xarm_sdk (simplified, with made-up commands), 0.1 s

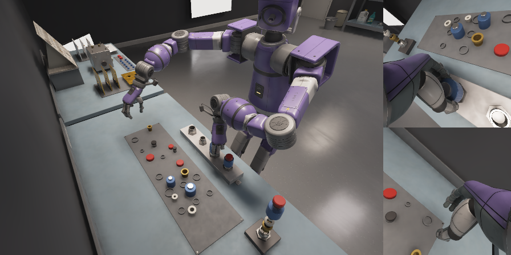R 591 -301 162, 0 0 -100, 98 17 0, 50, tips 15 14 124, 24 79 125, 6 79 125, -10 40 66. L 353 56 81, -14 -19 -97, -56 -79 24, 47, tips 15 -14 125, 24 -75 126, 6 -75 126, -10 -40 66. Base. Camera 814 573 789, -41 -64 -65, -83 55 -2
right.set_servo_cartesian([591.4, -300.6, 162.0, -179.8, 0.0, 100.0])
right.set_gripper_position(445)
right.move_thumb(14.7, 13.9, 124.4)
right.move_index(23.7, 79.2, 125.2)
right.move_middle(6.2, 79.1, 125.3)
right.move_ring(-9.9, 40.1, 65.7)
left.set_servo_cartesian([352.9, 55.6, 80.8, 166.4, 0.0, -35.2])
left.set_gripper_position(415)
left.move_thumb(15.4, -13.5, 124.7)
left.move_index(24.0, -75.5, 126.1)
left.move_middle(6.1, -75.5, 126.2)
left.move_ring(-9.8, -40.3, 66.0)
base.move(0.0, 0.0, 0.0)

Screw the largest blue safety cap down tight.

right.set_servo_cartesian([591.4, -300.7, 161.9, -179.8, 0.0, 100.0])
right.move_thumb(14.7, 13.7, 124.4)
right.move_index(23.7, 78.9, 125.1)
right.move_middle(6.2, 79.2, 125.3)
right.move_ring(-9.9, 40.2, 65.6)
left.set_servo_cartesian([352.2, 54.6, 80.8, 166.4, 0.0, -36.2])
left.set_gripper_position(290)
left.move_thumb(15.4, -23.5, 123.7)
left.move_index(23.0, -74.5, 125.1)
left.move_middle(6.1, -75.5, 125.2)
left.move_ring(-9.8, -40.2, 64.0)
base.move(-0.1, 0.0, 0.0)
